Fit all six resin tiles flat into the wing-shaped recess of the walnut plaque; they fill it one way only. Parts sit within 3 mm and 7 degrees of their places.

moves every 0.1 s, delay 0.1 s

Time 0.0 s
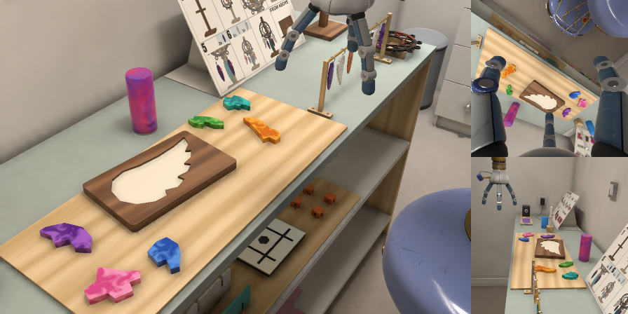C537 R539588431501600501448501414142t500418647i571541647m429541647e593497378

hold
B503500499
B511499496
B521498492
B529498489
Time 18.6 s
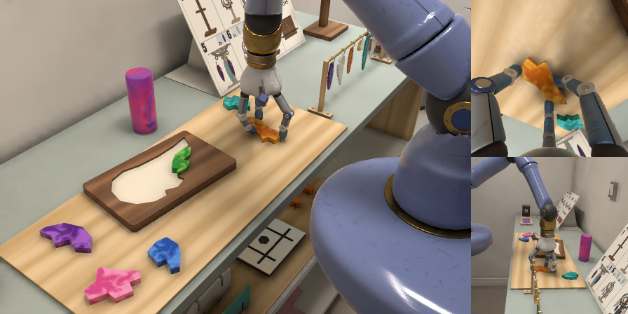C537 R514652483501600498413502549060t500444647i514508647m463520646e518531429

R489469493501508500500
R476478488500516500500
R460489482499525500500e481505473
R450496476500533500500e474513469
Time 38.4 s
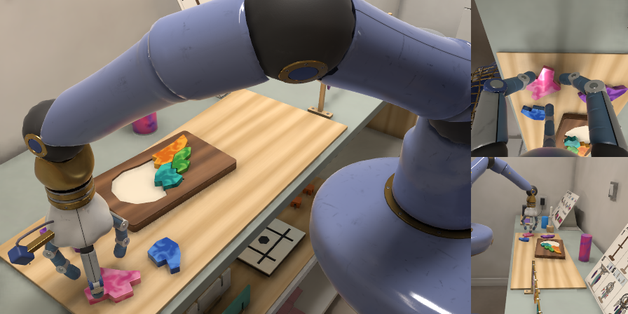C537 R446646373501600499458502591060t500466646i523513647m454527647e511541352

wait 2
R501508501
R502516502500500501500
R501518502
R501513500
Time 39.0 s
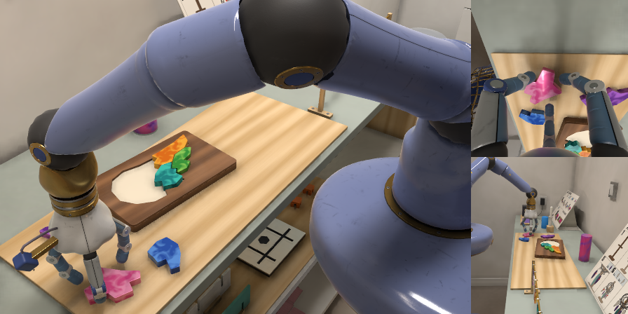C537 R446650374500600499458501591060t500466646i523513647m454527647e510542352

R501507499
hold
R500500500
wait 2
R500499500
R500498500
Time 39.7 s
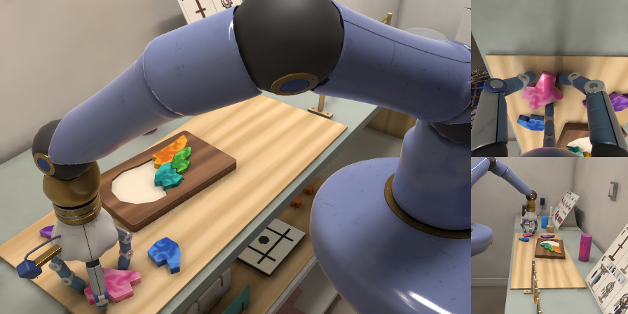C537 R446653373500600499458501591060t500466646i523513647m454527647e509544352

hold
hold
hold
Rt500507500i492495500m506497500
hold
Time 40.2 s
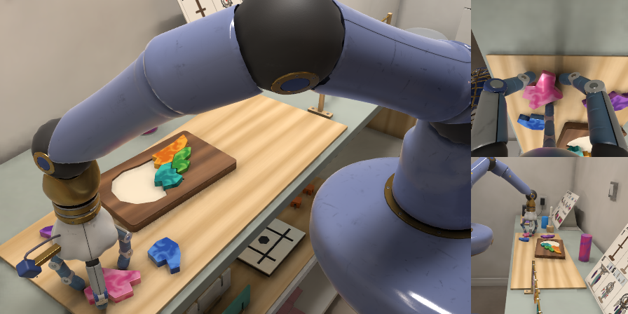C537 R446652373500600499458501591058t500467646i522513647m454526647e509543352

Rt500506500m505497500
hold
Rt500503500i497498499
Rt500504500i496497498m502499500
R501500500t500505500i495497498m503498500
Rt500505499i494496497m504497500
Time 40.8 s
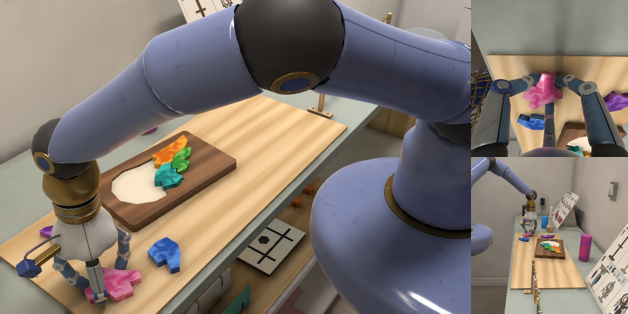C537 R446652373500600498458501591046t500473647i516510647m458524647e509543352

Rt500505498i494495496
Ri493494496m505496500
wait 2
R500484500
R500470502
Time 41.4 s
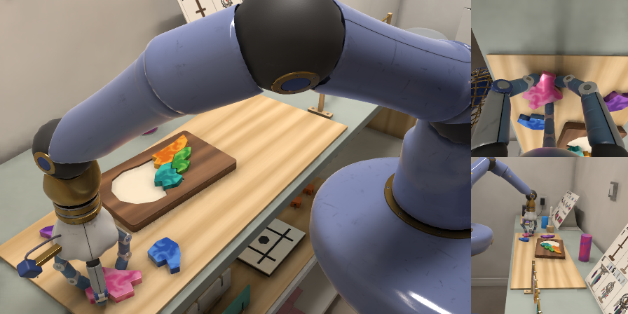C537 R447652373500600499458501591045t500473647i515509647m459524647e509543352

R501471512500496500500e507485505
R501482525500491499500
R503492540500486499500
R505497550500482500500
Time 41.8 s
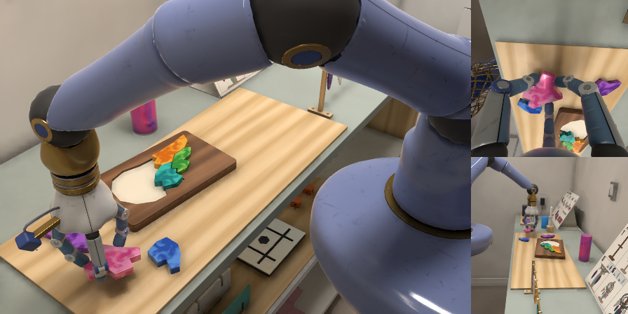C537 R447642378500600499453501588045t500473647i515509646m459523647e512538355

R505497557500480500500
R504496560500479499500e489496535
R504498560500479499500e489499535
R505501559500479500500e490501537
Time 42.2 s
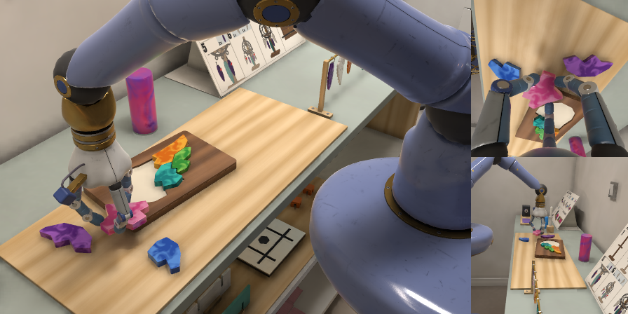C537 R449641401501600498430502571045t500473647i515509646m459523647e508534369

R505501559500480500500
R505501558500481500500
R503502546500484500500
R501504532501488500500
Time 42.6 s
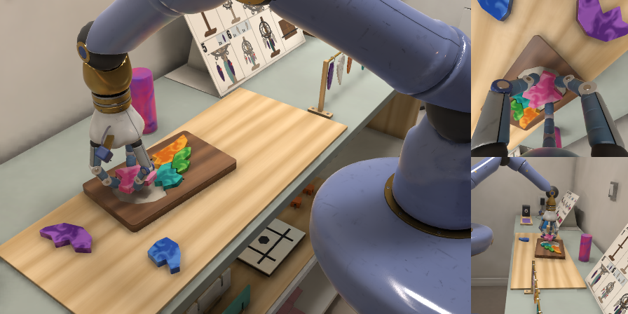C537 R452641426502600498412503548045t500473647i515509646m459523647e504535385

R499506515501493500500
R499508505
R500506501
hold
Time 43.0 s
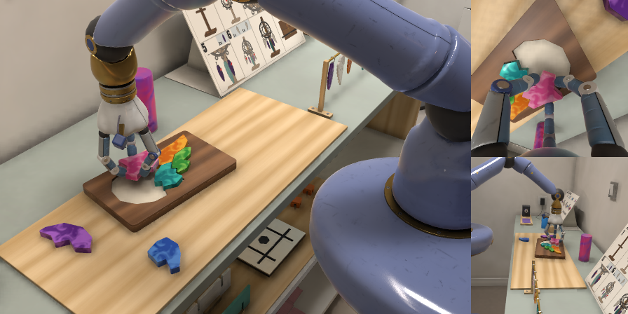C537 R452644435502600499407503537045t500473647i515509646m459523647e502538392

hold
hold
hold
R499500496501496499500
R498501493501492499500
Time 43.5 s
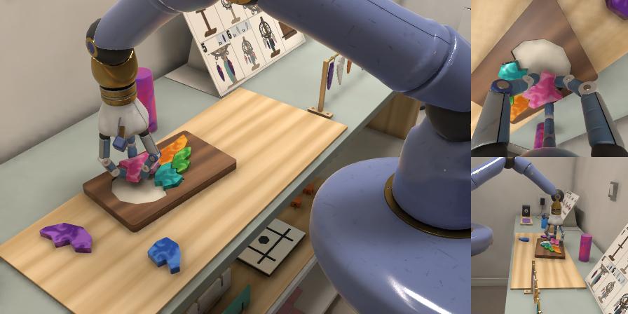C537 R452645435502600499407502537045t500473647i515509646m459523647e502538392

R499504495501493499500
R500507499
R500506500
hold
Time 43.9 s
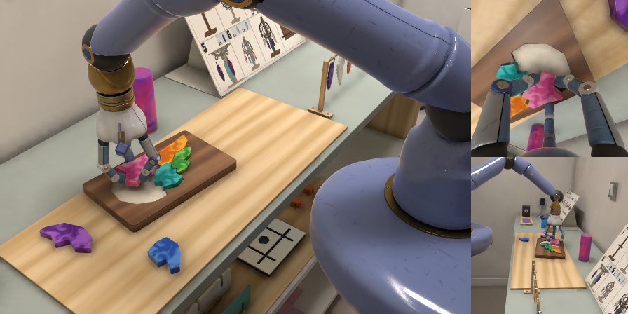C537 R452647434504600501405503530045t500473647i514509646m459523647e501539391

R501500500
R501500500
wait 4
R501499499501500499500
R501501499
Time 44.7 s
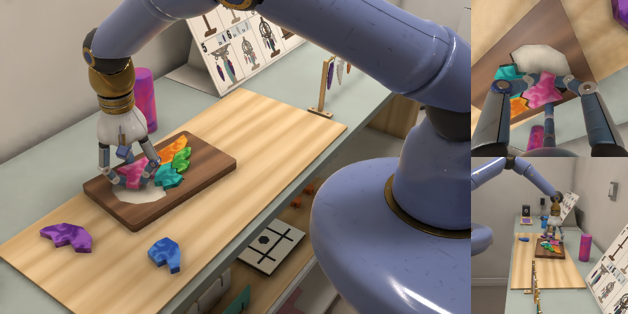C537 R452647434503600500405503530045t500473647i514509646m459523647e501539391

R500503500
R500503501
hold
hold
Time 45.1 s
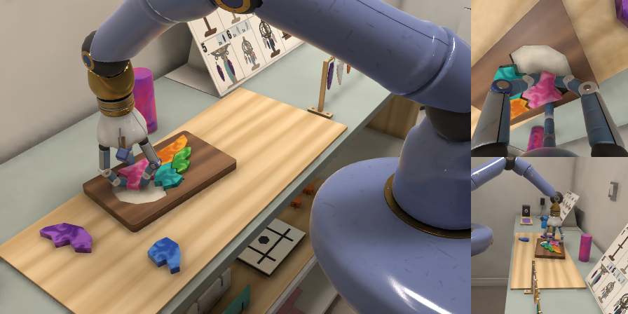C537 R452648434504600501405504530045t500473647i514509646m459523647e501540391

hold
R502499504500502500500
R504499508500504500500
R503499507500504500500
hold
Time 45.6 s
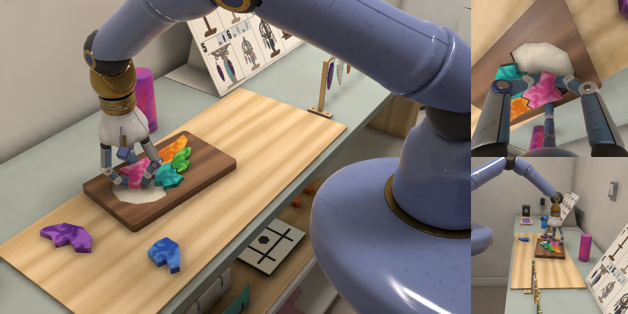C537 R453648435504600501405504532045t500473647i514509646m459523647e501540391

R500500500
hold
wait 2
Rt500487500i508505500m492505500
Rt500484499i508504499m487507500
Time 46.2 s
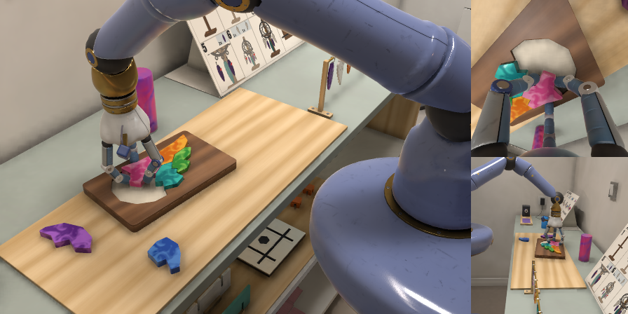C537 R453648436504600501406504534045t500473647i514509646m459523647e501540392

Rt500485498i507504498m484509498
Rt500495499i504502500m496502499
Rt500500501i500500501m504498500
Rt500505503i498499502m507496501
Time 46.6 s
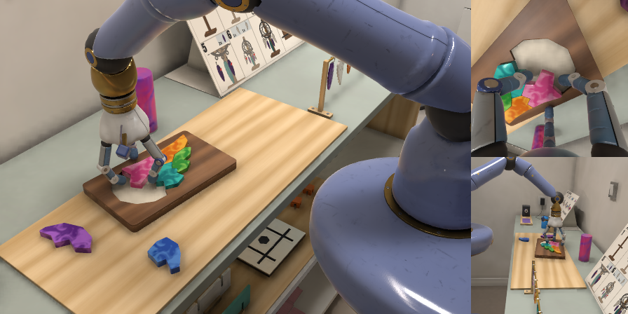C537 R453648436504600501406504534067t500462645i522513645m447530646e501540392

Rm505497501
hold
hold
hold
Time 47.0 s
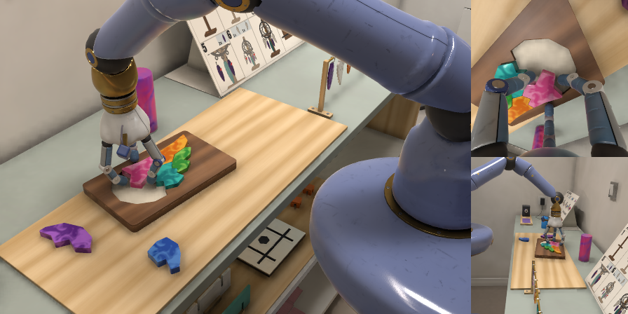C537 R453648436504600501406504534057t500466648i520512647m453526647e501540392

Rm500501499
hold
R500498500
R500487501e503495496
R499477500
R493480490
R485489479
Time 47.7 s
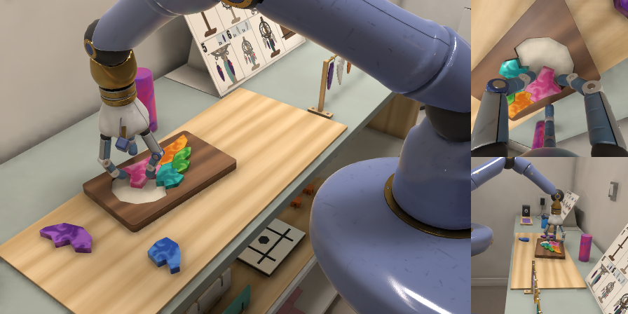C537 R453643436504600501406504534058t500466648i520512647m453527646e502538391

R475498465499499501500
R469502454
R466501449499499502500e494514477
R467501448499499502500e494516477
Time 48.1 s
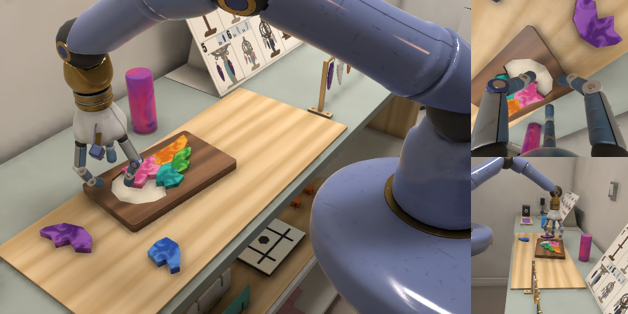C537 R443641423503600500406503533058t500466648i520512647m453527646e501540385

R473506457499499502500
R480513470
R489515483499499501500
R497512493
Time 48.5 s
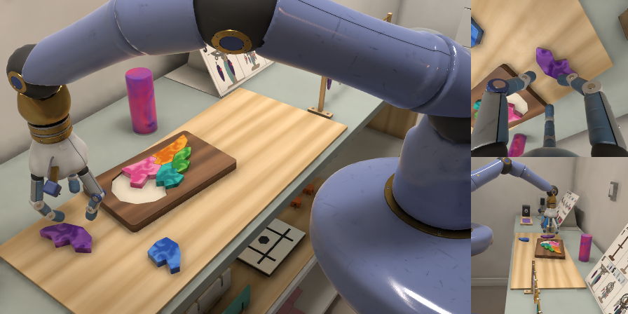C537 R432643405502600500405502532058t500466648i520512647m453527646e498547378

R500506499
hold
hold
hold
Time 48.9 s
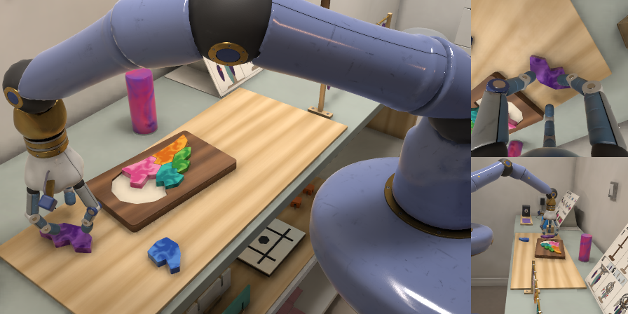C537 R431647403501600499405502532058t500466648i520512647m453527646e497549377

Rt500480499i511506500m514492500
hold
Rt500481499i511506500m514492500
Ri512507500m511494500
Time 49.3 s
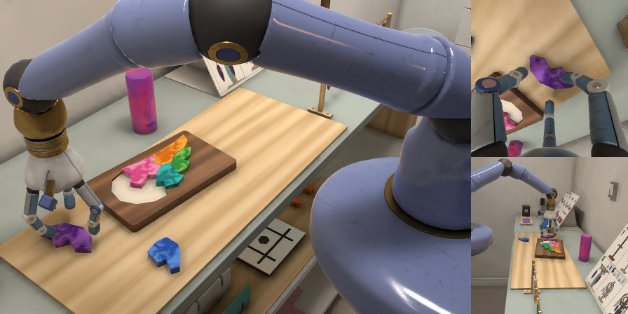C537 R431647403501600499405501532067t500449647i528517647m464521647e497549377

Ri512506500m507496500
Ri509505500
hold
hold
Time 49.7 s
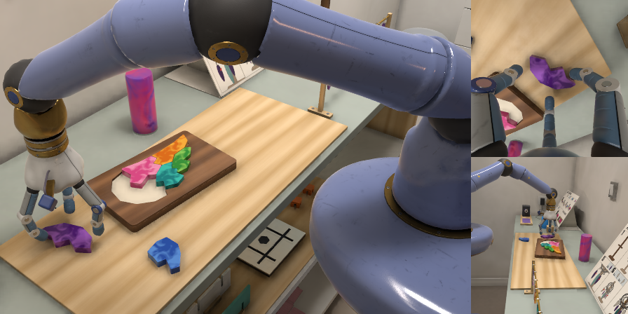C537 R431647403501600499405501532073t500444647i539523647m472516647e497549377

hold
R500506501
R500512501
R500514501
R500511500
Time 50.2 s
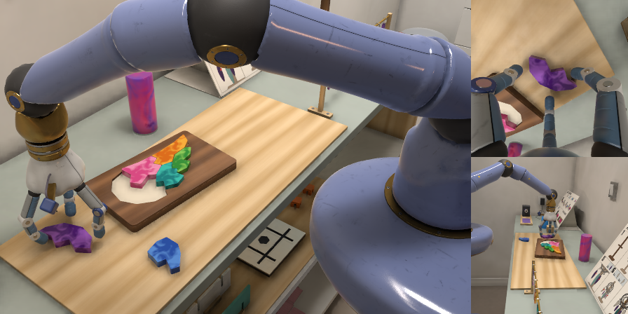C537 R431649403501600499405502532074t500444647i540523647m472516647e497550378

hold
hold
hold
Rt500509500i492495500m508495500
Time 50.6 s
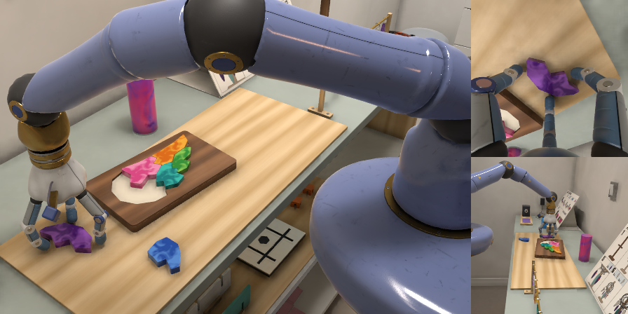C537 R431652403501600499405501532074t500444647i540523647m472516647e496552378

hold
hold
hold
Rt500502499i497498499m503498499
Rt500504499i495498499m505497499
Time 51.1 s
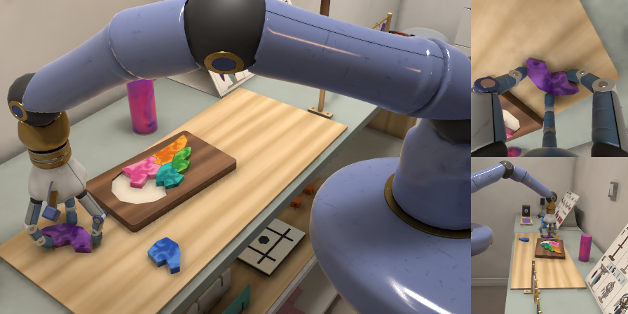C537 R431652403501600499405501532059t500452647i534520647m478512647e496552378

Rt500505499i494497499m507497499
Rt500505499i493496498m508496498
Rt500506499i492496498m509496497
Rt500506500i491495498
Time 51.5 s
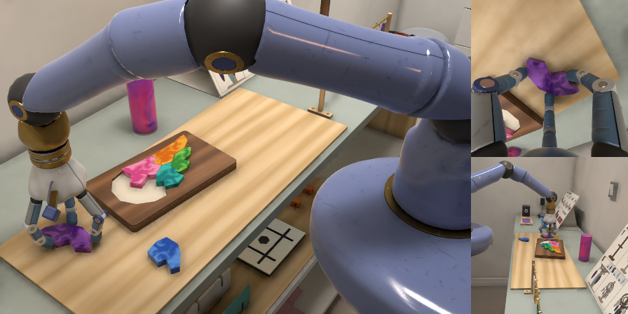C537 R431652403501600499405501532057t500453646i534519647m480512647e496552378

hold
hold
R501484501
R501469501500499500500
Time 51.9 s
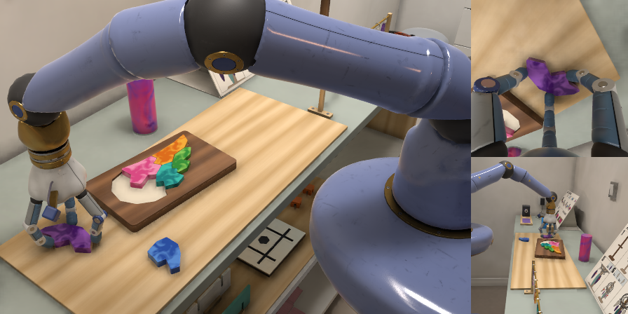C537 R431652403501600499405502532056t500453647i533519647m480512647e496552378

R503469503500492500500
R504480506500482500500
R506491510500470500500e504490507
R508496514500462500500
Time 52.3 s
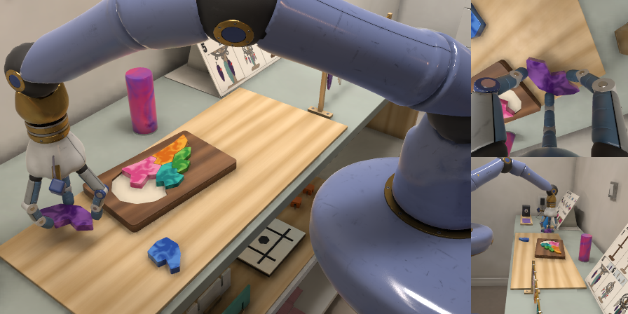C537 R432641405501600499401501514056t500453647i533519647m480512647e499545379

R510499515500458500500
R511499515500457500500
R511499515500456500500
R511498515500456500500
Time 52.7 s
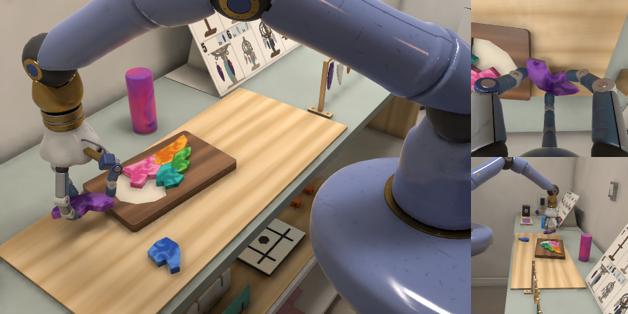C537 R437641413501600500411500454056t500453647i533519647m480512647e501540385

R510498515500457500500e505490515
R510499514500457500500
R510499514500457500500
R512500515500457500500
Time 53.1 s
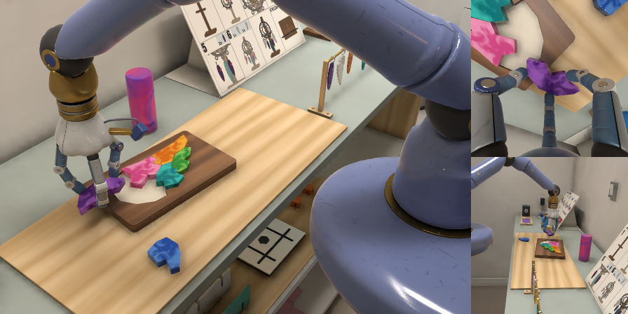C537 R440640420500600500456500410056t500453647i533519647m480511647e503535392

R511499514500457500500
R511500514500457500500
R511500515500457500500e507494517
R511501514500459500500e507495516
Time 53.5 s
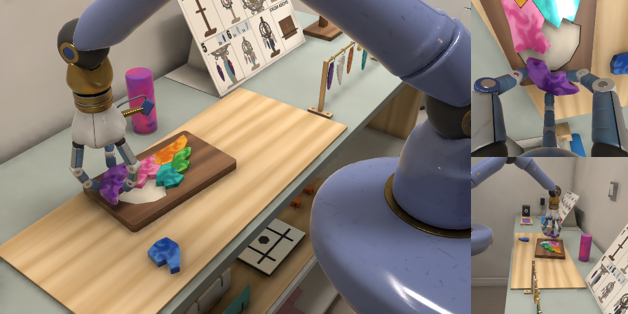C537 R445640428500600500525500403056t500453647i533519647m480511647e507531402

R508502511500465500500e505498515
R506504508500475500500e503500512
R503507504500487500500e500502506
R500508501e497504502
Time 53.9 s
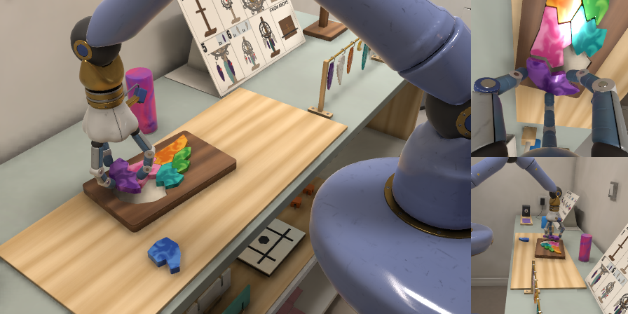C537 R446642431500600500559500420056t500453647i533519647m480511647e508531407

R499505500e497504500
R499502500500500500500
hold
hold
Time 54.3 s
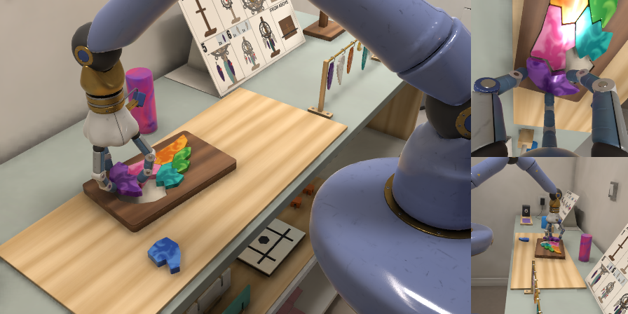C537 R446644431500600500560500420056t500453647i533519647m480511647e508532407

R500501498
R500503496500499500500
R500506497
R500507499
R500506501
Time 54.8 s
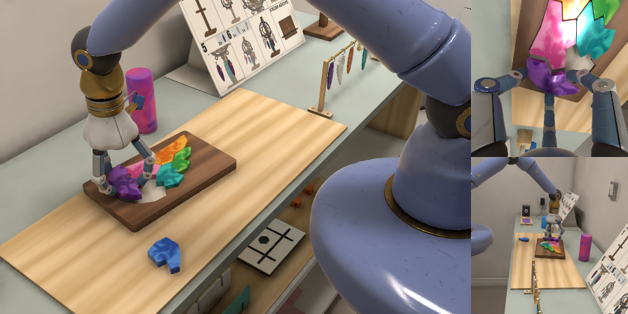C537 R446645430500600500561500421056t500453647i533519647m480511647e507533407

hold
R500501501
hold
hold
hold
